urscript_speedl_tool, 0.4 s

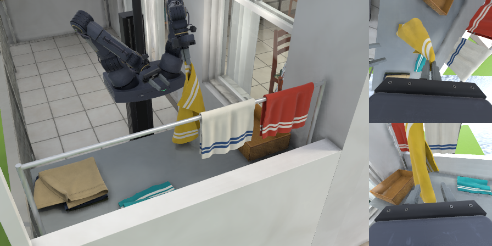R -113 1002 1636, 69 33 -64, -68 -1 -74, 53. L 10 836 1569, 20 88 -42, 67 -44 -60, 4. Base. Camera 2143, 0 60 80, 100 0 0

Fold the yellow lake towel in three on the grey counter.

speedl(in_tool([0.002, 0.074, 0.006, 0.34, -0.05, -0.12]), a=5) # right
rq_move(141) # right
speedl(in_tool([0.000, 0.000, 0.000, 0.00, 0.00, 0.00]), a=5) # left
rq_move(255) # left
set_base([0.000, 0.000, 0.000])
